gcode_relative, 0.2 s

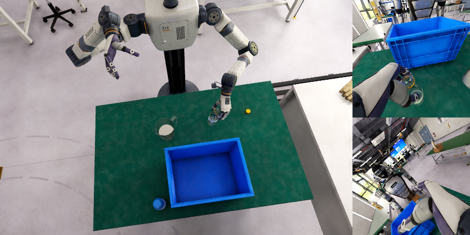R 490 -226 671, 71 66 -24, 67 -74 -4, 96, tips 15 -12 123, 21 106 124, 4 106 125, -13 107 122, -28 104 102. L 549 179 169, 7 -46 -88, -99 -16 0, 37, tips 16 -19 124, 21 -69 126, 4 -73 125, -12 -67 122, -28 -67 109. Camera 1042 -60 1350, -39 0 -92, 13 99 -6

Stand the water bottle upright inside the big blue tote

T2 G91 G1 X10.2 Y13.5 Z38.5 A-0.1 B0.2 C3.0 S21.8
T2 M100 (thumb) 0.1 -4.6 -1.9
T2 M100 (index) -0.8 2.1 -0.8
T2 M100 (middle) -0.2 1.8 -1.5
T2 M100 (ring) -0.4 1.3 -0.4
